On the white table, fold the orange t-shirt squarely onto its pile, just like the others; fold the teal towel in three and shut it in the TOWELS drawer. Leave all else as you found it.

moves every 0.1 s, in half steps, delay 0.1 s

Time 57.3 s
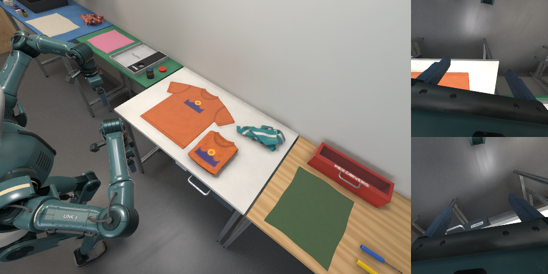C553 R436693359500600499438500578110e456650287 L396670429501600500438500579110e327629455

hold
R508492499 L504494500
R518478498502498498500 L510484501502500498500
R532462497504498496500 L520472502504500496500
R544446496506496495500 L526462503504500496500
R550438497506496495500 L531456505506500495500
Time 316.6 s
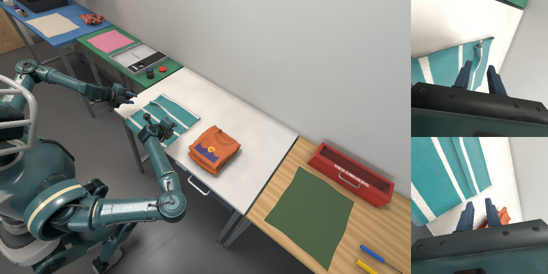C553 R480696409538561570548423541023e490663302 L424695456560561552544421542032e319656446

L505520473494514505500
L510528459492522505500
L511536445488530505500e496504500
L509540431486538505500e498502498
L510540419486544503500e494506501
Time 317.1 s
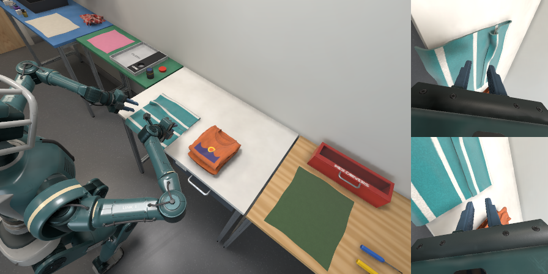C553 R480696409538561570548423541023e490663302 L427702445566567535556426538032e319658446

L509538407482548500500e496508500
L506532395480550496500e498508500
L503524387479550490500e498512500
L501510385476548480500e492514501
L497496390475546474500e490510501
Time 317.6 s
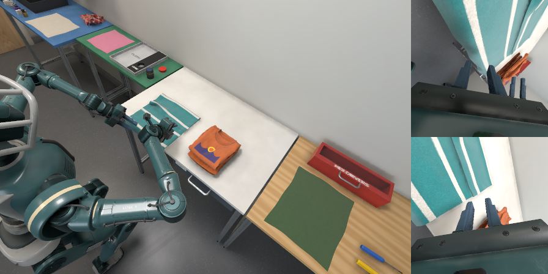C553 R480696409538561570548423541023e490663302 L429710418575565490566428521032e318660446

L496482400475540466500
Re502500500 L497468412474530460500e494514501
L497458432476518456500
L500452456480504456500
L500454480482492456500e498508500
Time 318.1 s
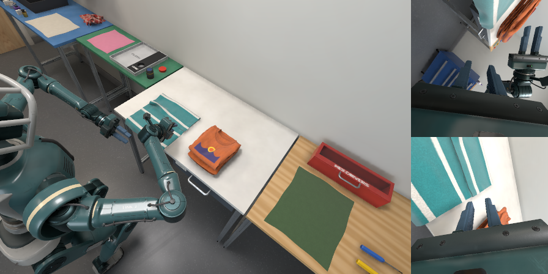C553 R480696409538561570548423541023e490663302 L429703394585531457543412522032e316664446

L500458504486480457500e504488502
L503466532492468463500e500502500
L497478549497460470500e492516499
L490494563502452480500e490514499
L485510574507448489500e494512499
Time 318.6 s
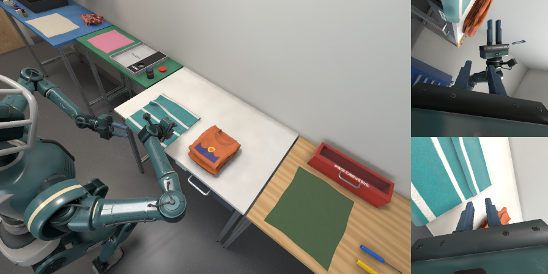C553 R480696410538561570548423541023e490664302 L428694401598496480503406535032e315667446

L477522579510448497500e494510499
L469532575513448505500e496512498
L463538572515450511500e498512498
L460542564516454517500e500512498
L457542556514460521500e496508498
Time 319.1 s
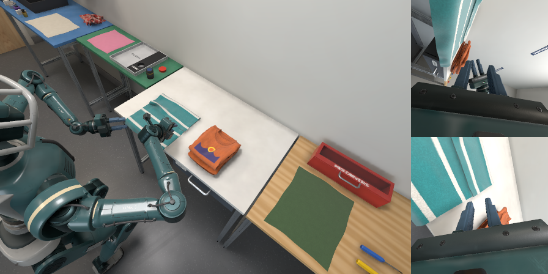C553 R480696409538561570548423541023e490664302 L420702421596498527492403522032e313670445

L456538546512466521500e496506498
L461534536512472519500e500506500
L466528527510478517500
L474520521507484513500
L483512514505488510500
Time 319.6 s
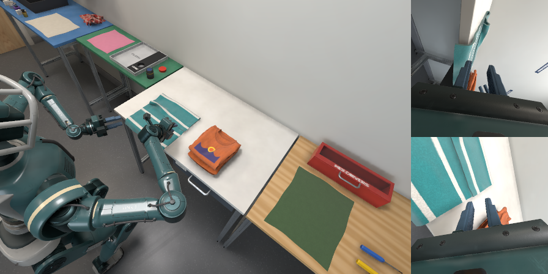C553 R480696409538561570548423541023e490664302 L409712431585510552505401510032e312672445

hold
L500500500
hold
L500500500
hold
R498502500
R490506501500498504500e500494498
R478514502501494510500e500498500
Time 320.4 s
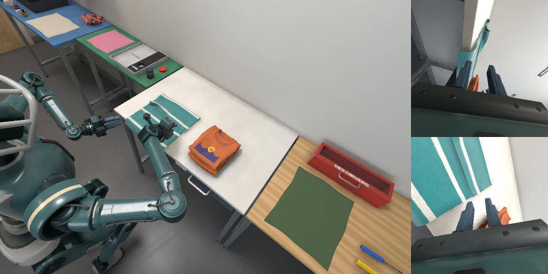C553 R480696410537561570549423541023e490664303 L408713433582511556508401509032e312672445

R464520503500490518500e502504498
R450530503501488526500e502506496
R434536502503484532500e502504496
R420538500504482538500e501508492
R407534495502482546500e500510496
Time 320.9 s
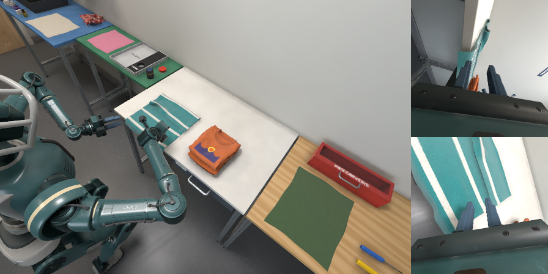C553 R466704410515566574560435547023e490664302 L408713433582511556508401509032e312672445

R399530492503482554500e500506496
R390522489504484562500e501508492
R390510483505488570500e501512488
R392496480503490574500e501516488
R400480480504496578500e499512492
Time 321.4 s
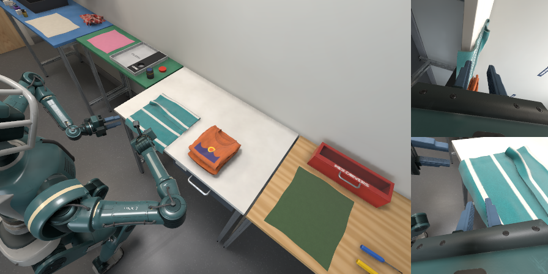C553 R437709407468558575580474554023e490667300 L408713433582511556508401509032e311672445

R414468480504502582500e499514490
R432458482504508586500e501516486
R457452488502516586500e501514490
R479450494500522584500e499512490
R504454498500528582500e499514490
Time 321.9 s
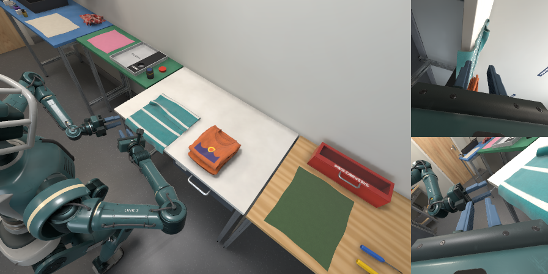C553 R420698402443518580579539548023e490671297 L408712433582511556508401509032e312672445

R528464501498534581500e499514490
R548476501495538577500e499512488
R564494500493542571500e497516488
R574512495492544563500e497514490
R579524488491546557500e497512492
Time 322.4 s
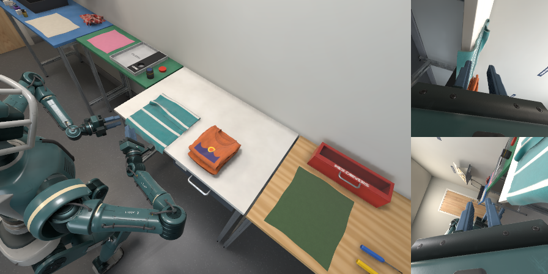C553 R431693402474490596544588521023e490674294 L408713433582511556508401509032e312672445

R579534482489548549500e499512490
R574542477488546541500e497512494
R568548471487542535500e497510494
R561548466487538529500e499504492
R551542465488534523500e499504494
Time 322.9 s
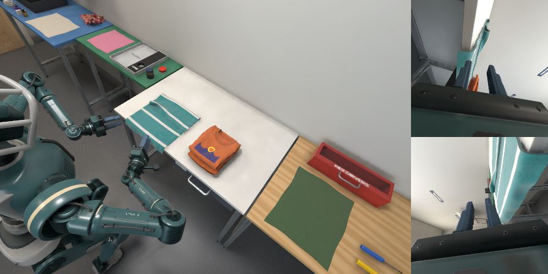C553 R451704396519499598508600499023e489677291 L408713433582511556508401509032e312672445

R541536468490530519500e499506494
R532530475491524515500e498506500
R522522480495516509500e500502498
R511514487496508504500
R504506496498504502500
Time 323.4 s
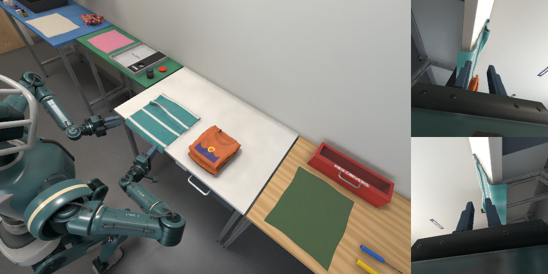C553 R460712389539511591493599491023e489678289 L408713433582511556508401509032e312672445

hold
hold
hold
R500512500502500498511 L502510498502500500503
R498522500504500496520 L504520498504500498511e506522499
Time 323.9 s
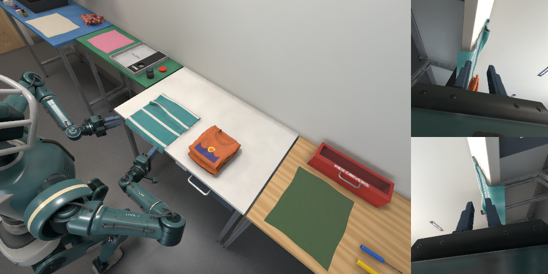C553 R461713388540511591492599491023e489679290 L408713432582511556507401509033e312672445

R498526502506500495500 L504522498504500496500e502532496
R498524502506500495514 L504520498504500496507e502530496
R498524500504500496500 L504520498504500496500e502528496
R498520500504500496500 L504518498506500495500e502526496
R498518502504500498500 L502514498e499524494
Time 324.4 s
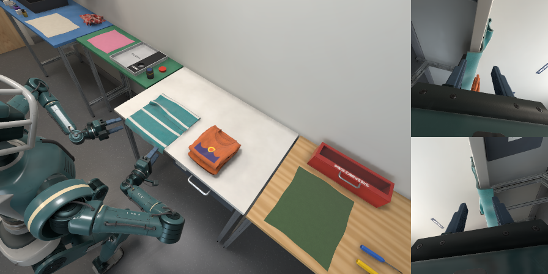C553 R460719389541506591496600495050e488684292 L409719432583506556504400505050e313680444

R500516502504500498500 L502512498504500498500e497522494
R500512500504500498500 L502510500504500498500
R500508500502500498500 L502506500
R500504502502500498500 L502504502502500498500
R503502506502500498500 L505502506
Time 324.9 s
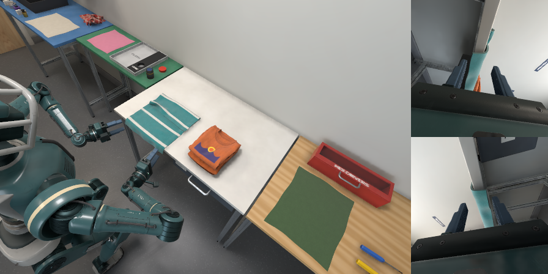C553 R460723389541502591499600498050e487687294 L409721432583503556502400502050e313684443

R509500513 L511502513502500498500
R516500519 L516500521
R520500520502500500500 L518500522
R518498520 L518500520
R512498515 L511500513
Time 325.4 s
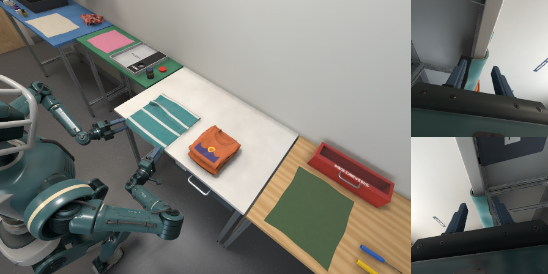C553 R464723393541500591500600500050e487687295 L413722436583501556501400501050e314684443

R507498507500500498500 L505498506
R500494500 L500494500502500500500
R496490496 L498490496
R495488494e504488500 L495488494
R495486494 L495486494
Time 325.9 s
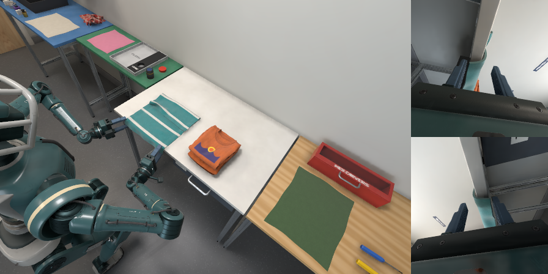C553 R464721394541500591501600500050e488686296 L414720437583500556500400500050e315684443

R495486494 L495486494
R495486492 L493486495e494490503
R495486494 L493486495e496486504
R496486496 L496486496498500500500
R498486496498500502500 L498486496
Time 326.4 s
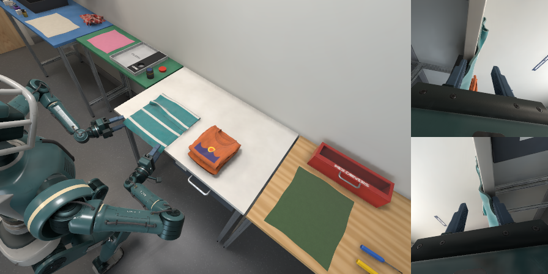C553 R463717393541500591501600500050e488684295 L412716435583501556501400500050e313682444

R498484496 L498486496498500502500
R500482500496500502500 L500482500496500502500
R502480502496500504500 L502480504496500502500
R502482504496500504500 L504482504496500504500
R505486506496500502500 L504486504496500504500
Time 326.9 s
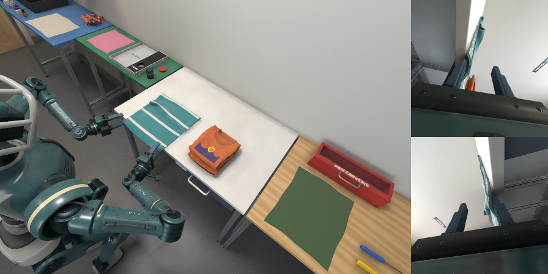C553 R463713392541504591497600497050e489681293 L412712435583504556503400503050e312679444

R507488509496500502500 L507490507496500502500
R509492511496500504500 L509492511496500502500
R511496513 L511494513496500502500
R511498511498500502500 L511498513498500502500
R507498507 L507500509
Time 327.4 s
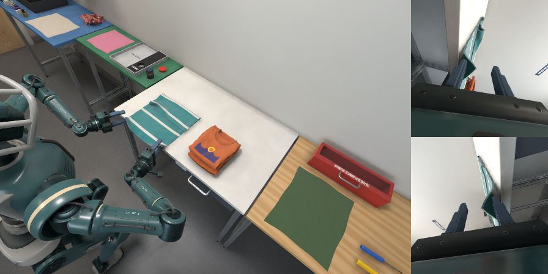C553 R465710395540507591495600494050e489678293 L415709438583508556505400507050e311676445

hold
R500500500
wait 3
R500502500
hold
hold
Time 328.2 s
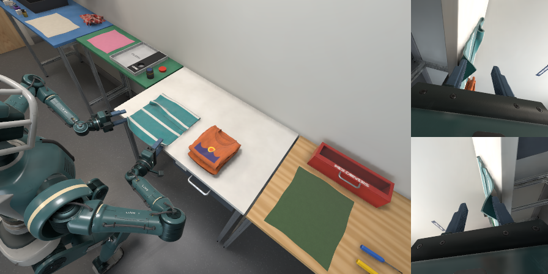C553 R466710396540508591495600494050e489678293 L415709439582508556506400507050e312675445

hold
R500500500498500500490 L500500500500500500490
R500502500498500500480 L500500500500500500480
R500504500 L502504500498500502500
R500508502498500502481 L502508502496500502480
R500510502 L502510502
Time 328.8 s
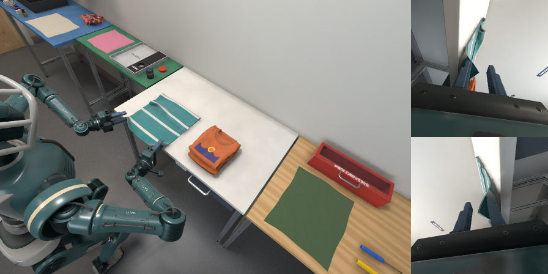C553 R466711396540509591494600493026e489678293 L415710439582510556507401508027e312675445

R500510502498500502490 L500510502498500502489
R502510502496500502500 L502510502
R502510502496500502494e501494506 L502510504498500502488
R502508500498500502494 L502510502496500502500
R500508500498500502500 L500510502496500502500
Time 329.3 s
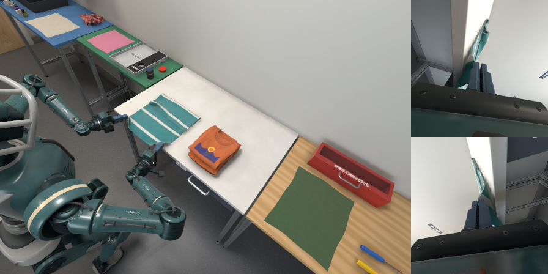C553 R466714396540512591492599490003e489678294 L416712439582512556508401510000e312676445

R500506500
hold
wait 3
L497498494502500500515
L493498491504500498530
L493500489504502498500
